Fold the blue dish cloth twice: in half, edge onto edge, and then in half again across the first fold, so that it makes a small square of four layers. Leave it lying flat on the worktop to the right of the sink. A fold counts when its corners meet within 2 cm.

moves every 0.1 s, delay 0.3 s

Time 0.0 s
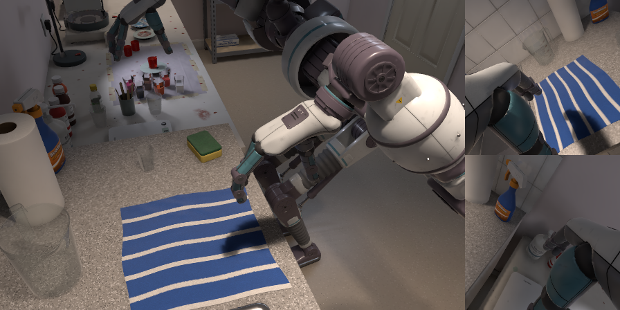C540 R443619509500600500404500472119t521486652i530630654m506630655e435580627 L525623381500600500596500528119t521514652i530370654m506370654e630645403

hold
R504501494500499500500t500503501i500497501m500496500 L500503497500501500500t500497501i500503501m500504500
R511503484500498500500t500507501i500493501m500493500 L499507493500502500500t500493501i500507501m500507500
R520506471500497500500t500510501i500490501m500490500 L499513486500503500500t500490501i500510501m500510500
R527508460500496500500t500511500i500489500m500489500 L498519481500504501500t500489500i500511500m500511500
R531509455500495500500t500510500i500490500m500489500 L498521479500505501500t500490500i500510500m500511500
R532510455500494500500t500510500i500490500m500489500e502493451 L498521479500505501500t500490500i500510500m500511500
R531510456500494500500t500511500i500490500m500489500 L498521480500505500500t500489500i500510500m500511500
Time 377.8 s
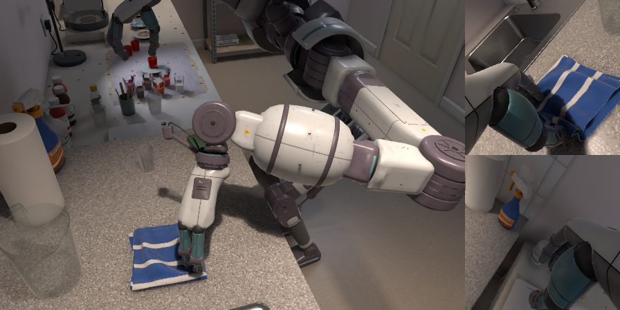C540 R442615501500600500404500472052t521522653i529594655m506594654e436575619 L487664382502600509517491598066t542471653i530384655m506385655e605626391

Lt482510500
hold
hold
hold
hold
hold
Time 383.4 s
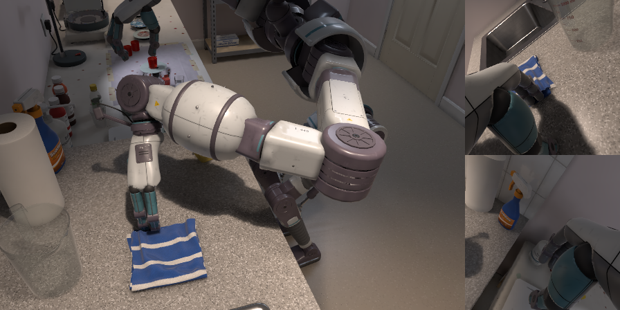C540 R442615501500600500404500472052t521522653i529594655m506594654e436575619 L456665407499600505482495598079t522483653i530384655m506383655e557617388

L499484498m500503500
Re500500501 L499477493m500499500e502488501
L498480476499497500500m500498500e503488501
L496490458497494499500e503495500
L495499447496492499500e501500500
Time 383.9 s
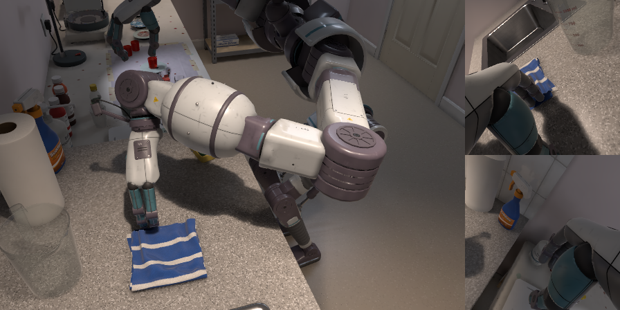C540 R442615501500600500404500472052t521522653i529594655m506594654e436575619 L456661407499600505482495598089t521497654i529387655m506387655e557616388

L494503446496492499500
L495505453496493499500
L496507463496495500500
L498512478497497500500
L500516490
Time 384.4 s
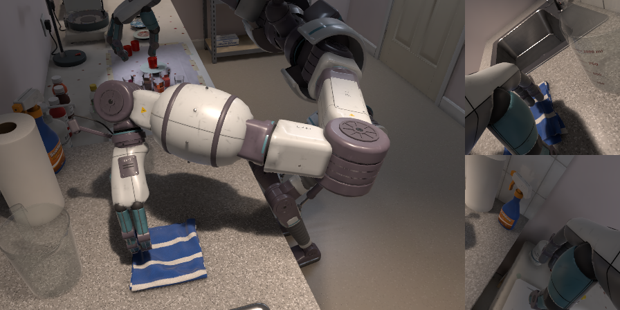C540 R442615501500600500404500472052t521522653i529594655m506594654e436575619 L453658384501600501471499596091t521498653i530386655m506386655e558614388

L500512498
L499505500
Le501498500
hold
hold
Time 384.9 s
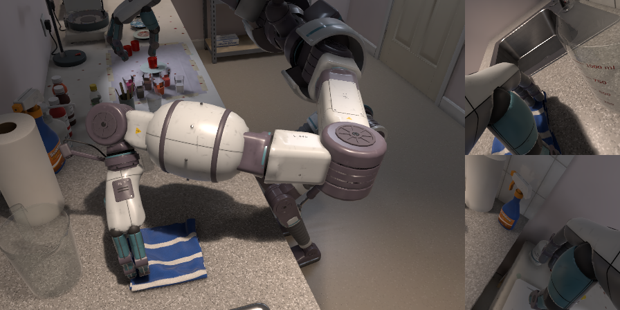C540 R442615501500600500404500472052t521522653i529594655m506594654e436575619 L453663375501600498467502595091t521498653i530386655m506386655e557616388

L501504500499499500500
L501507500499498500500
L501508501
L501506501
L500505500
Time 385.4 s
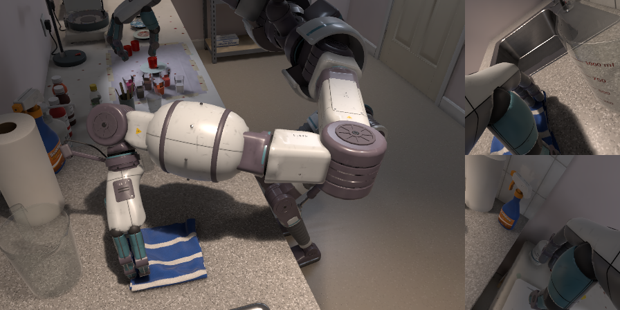C540 R442615501500600500404500472052t521522653i529594655m506594654e436574619 L453664375501600497467503594091t521498653i530386655m506386655e557616388

L500504500
L500504500t501501500
hold
L500504499
hold
Li500498501m500491500
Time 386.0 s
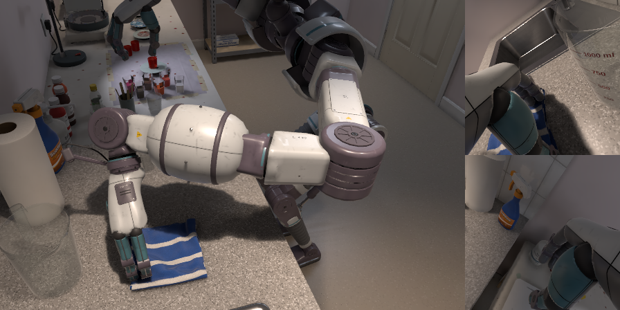C540 R442615501500600500404500472052t521522653i529594655m506594654e436574619 L453666376501600497466503594092t521498653i530386655m506385654e557616388

hold
Li500497501
Li500495500
Li500494499
Li500493499m500498500
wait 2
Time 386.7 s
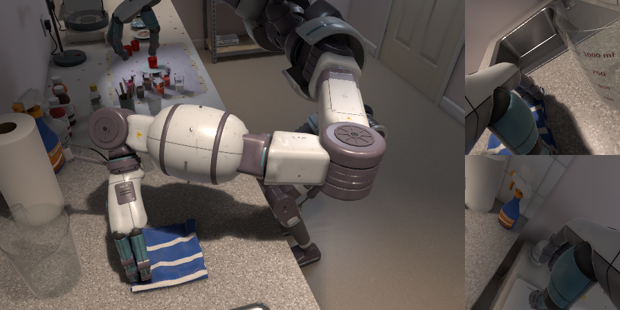C540 R442615501500600500404500472052t521522653i529594655m506594654e436574619 L453666376501600497466503594097t521498653i529382656m506378654e557616388

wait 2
L500501499
L500496499
L500486500
L502477502500501500500e502492501
L511476507501506500500e514493499
L521481513502511500500e528499497
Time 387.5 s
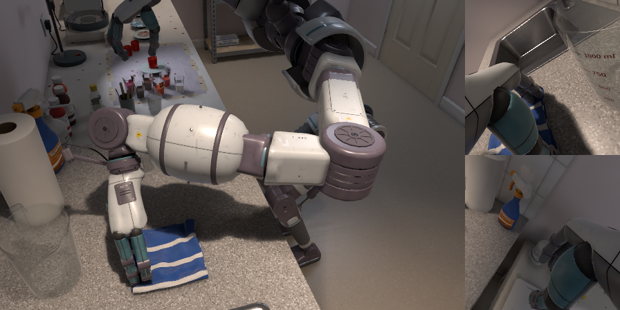C540 R442615501500600500404500472052t521522653i529594655m506594654e436574619 L453666376501600497466503594101t522498653i530376655m506377654e557616388

L526487516504515501500e538505496
L527493517505517501500e539506498
L528496517505517500500
L527496517505517500500
L524495515504515500500
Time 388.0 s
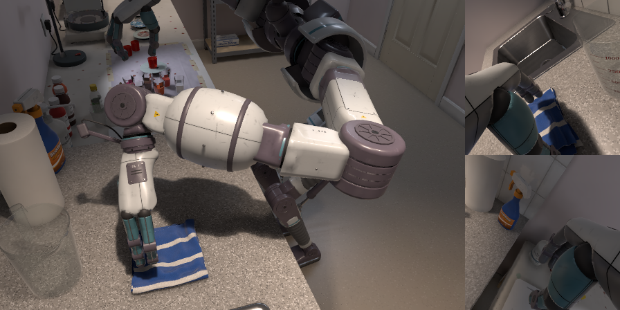C540 R442615501500600500404500472052t521522653i529594655m506594654e436575619 L460656380500600500479500598102t522498653i530376655m506376654e567615387

L521496513504513500500
L516497510503510500500
L510498507502507500500
L505499503
L502500501501501500500
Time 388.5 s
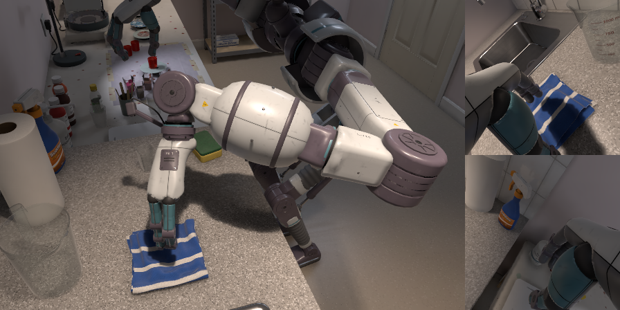C540 R442615501500600500404500472052t521522653i529594655m506594654e436575619 L473653389501600506508494600102t522498653i530376655m506376654e585620387

hold
hold
L505492502501504500500t500507500i500503500m500502500e507496501
L511483505501508500500t500510500i501500500m500499500
L517473507501512500500i500499500m500499500
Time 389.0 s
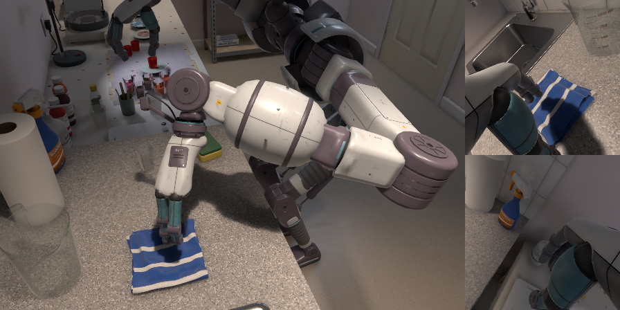C540 R442615501500600500404500472052t521522653i529594655m506594654e436575619 L476653391501600508514492599102t522498653i530376655m506376654e590621388

L522469509502514499500
L523465509502515499500
L522466509502516499500
L520469508502514499500
L518473507502512499500
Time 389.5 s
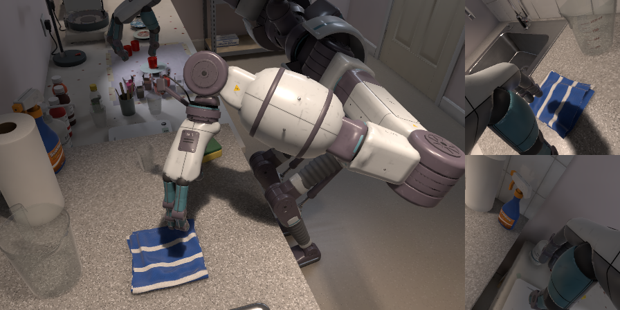C540 R442615501500600500404500472052t521522653i529594655m506594654e436574619 L483643394503600509529490595112t522509653i530375655m506376654e596622389

L513480505502509499500
L509486504502506499500
L504493502501503500500
hold
L500500500
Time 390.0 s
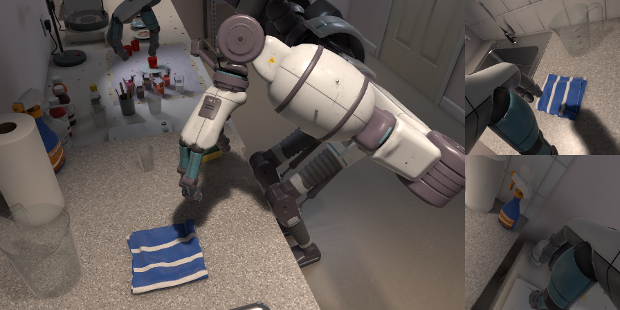C540 R442615501500600500404500472052t521522653i529594655m506594654e436574619 L492628398506599511551487585112t522509653i530375655m506376654e602623390

hold
hold
hold
hold
hold
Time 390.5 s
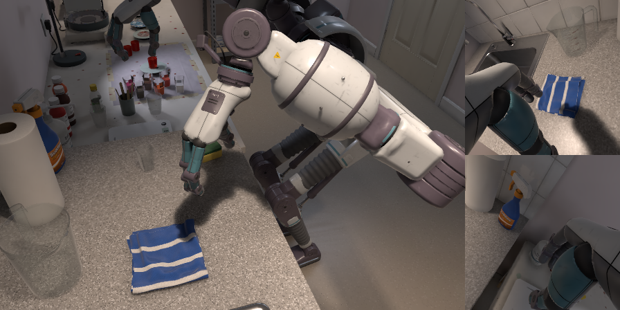C540 R442615501500600500404500472052t521522653i529594655m506594654e436574619 L494626399507599511553487584112t522508653i530375655m506376654e603623390

hold
hold
hold
hold
hold
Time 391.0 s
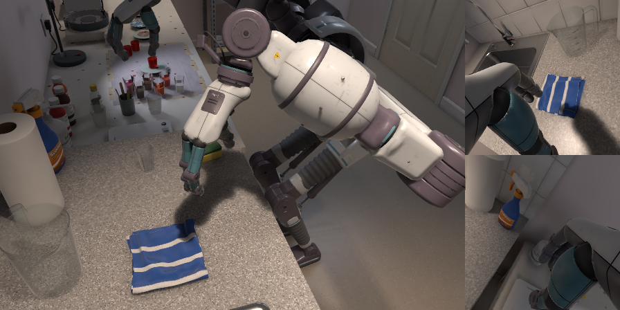C540 R442615501500600500404500472052t521522653i529594655m506594654e436574619 L494626399507599511553487584112t522508653i530375655m506376654e603623390

done
